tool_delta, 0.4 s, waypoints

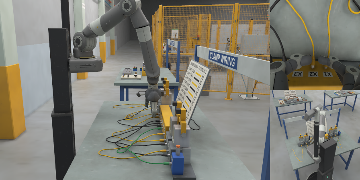R 116 498 1489, 3 100 9, -5 -9 99, 13, tips 0 -19 158, 30 124 157, 0 17 160, -30 124 157. Base. Camera 1409, 0 22 97, 100 0 0

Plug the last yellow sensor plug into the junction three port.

R501499513500500500499t500501500i500500500m500499500r500501500 B500500500
